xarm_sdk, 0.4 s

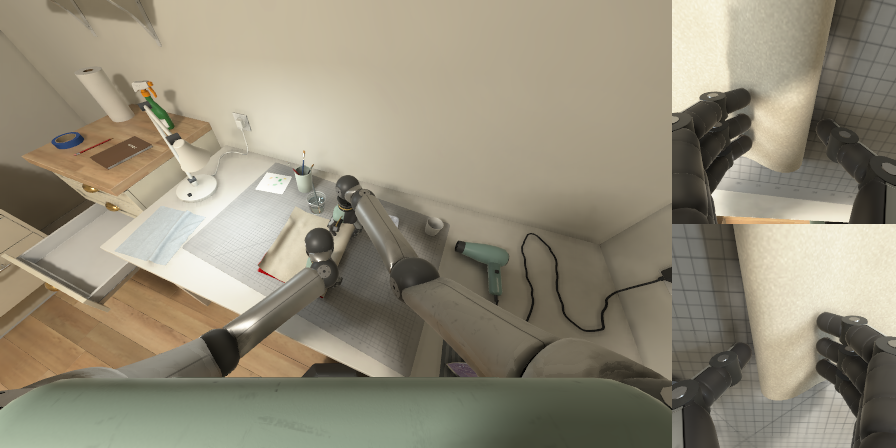R 652 -36 784, 0 0 -100, 36 93 0, 55, tips 0 -38 145, 23 35 147, 0 35 147, -23 35 147. L 448 44 781, -1 0 -100, -37 -93 0, 55, tips 0 37 144, 23 -36 146, 0 -36 146, -23 -35 147. Base. Head 0 52. Camera 130 0 1503, 61 0 -79, 0 -100 0
right.set_servo_cartesian([652.0, -36.1, 784.0, 179.9, -0.2, 159.0])
right.set_gripper_position(371)
right.move_thumb(0.0, -37.5, 145.0)
right.move_index(23.0, 35.2, 146.6)
right.move_middle(0.0, 35.2, 146.7)
right.move_ring(-23.0, 35.5, 146.8)
left.set_servo_cartesian([447.6, 44.2, 781.3, -179.9, 0.4, -21.6])
left.set_gripper_position(372)
left.move_thumb(0.0, 37.1, 144.4)
left.move_index(23.0, -35.5, 146.3)
left.move_middle(0.0, -35.7, 146.4)
left.move_ring(-23.0, -35.4, 146.8)
base.move(0.0, 0.0, 0.0)
head.move(0.0, 52.0)

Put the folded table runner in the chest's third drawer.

right.set_servo_cartesian([651.6, -35.5, 774.2, 179.8, -0.1, 159.0])
right.set_gripper_position(374)
right.move_thumb(0.0, -37.5, 145.1)
right.move_index(23.0, 35.5, 146.6)
right.move_middle(0.0, 35.9, 146.0)
right.move_ring(-23.0, 36.2, 146.0)
left.set_servo_cartesian([446.9, 44.7, 771.4, -179.8, 0.4, -21.7])
left.set_gripper_position(376)
left.move_thumb(0.0, 37.4, 144.5)
left.move_index(23.0, -35.8, 146.4)
left.move_middle(0.0, -36.0, 146.4)
left.move_ring(-23.0, -35.7, 146.9)
base.move(0.0, 0.1, 0.0)
head.move(-0.1, 52.0)
